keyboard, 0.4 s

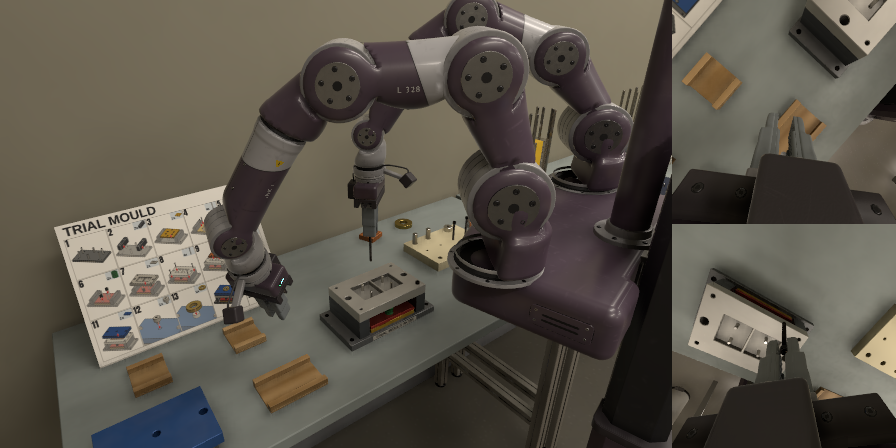R 56 459 897, 0 100 1, 29 -1 96, 9. L -131 495 664, 18 91 37, 90 0 -44, 14. Base. Camera 644, -2 44 90, 100 5 0

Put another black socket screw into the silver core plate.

R> a55 f2 s50 x1
